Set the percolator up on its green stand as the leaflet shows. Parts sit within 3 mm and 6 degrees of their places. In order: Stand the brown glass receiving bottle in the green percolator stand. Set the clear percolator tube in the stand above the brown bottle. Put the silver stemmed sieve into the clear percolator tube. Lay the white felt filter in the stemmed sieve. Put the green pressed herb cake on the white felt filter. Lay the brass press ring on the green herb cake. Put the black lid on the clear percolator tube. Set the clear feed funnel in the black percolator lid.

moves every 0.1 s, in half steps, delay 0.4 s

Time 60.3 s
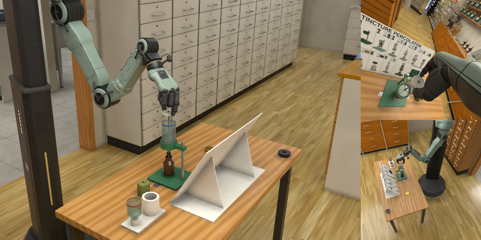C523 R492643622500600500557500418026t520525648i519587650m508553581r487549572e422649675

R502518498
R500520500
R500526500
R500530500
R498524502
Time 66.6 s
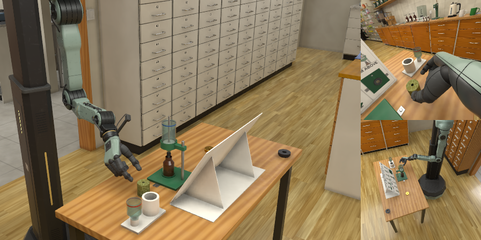C523 R459698591567572481472501404041t519515649i519598650m508553590r487548580e378662703

R510522496
R504512498
R502506500
hold
hold
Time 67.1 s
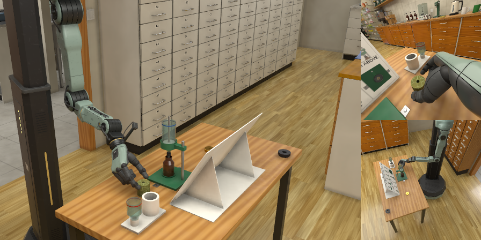C523 R466705589567572481472501404041t519515649i519598650m508553590r487548580e381662698

Rt500502500i500499500
Rt500505500i500496500
hold
Rt500504500i500495500
Rt500504500i500494500
Ri500494500
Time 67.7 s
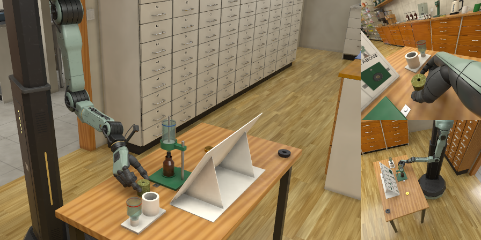C523 R467708588567572481472500404040t519516649i519597650m508553590r487548580e382662698

Rt500503500i500494500
Rt500504500i500493500
Rt500499500i500498499
Rt501503500i501495499m500500499r500500499
Rt501508499i501492498m500500496r500500497
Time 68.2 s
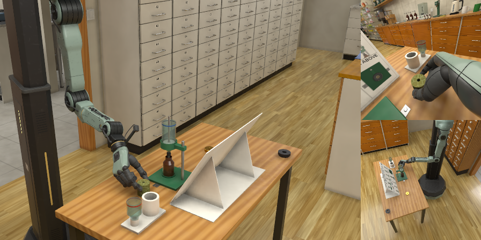C523 R467708588567572481472500404029t519522649i519589650m508553590r487548580e382662698

Rt501512498i501490498r500500496
Rm500500496
R500496500i501490498m500500496r500500497
R500486500m500500496r500500497
R500470502m500500496r500500497
